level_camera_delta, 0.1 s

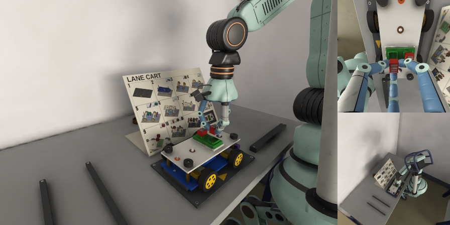R 140 224 449, 0 100 1, -15 -1 99, 19, tips 0 -17 146, 16 9 146, -15 8 146. Base. Camera 360, 0 37 93, 100 0 0

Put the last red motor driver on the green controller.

R499504499499498500485t500510495i488491493m511493494 B500500500
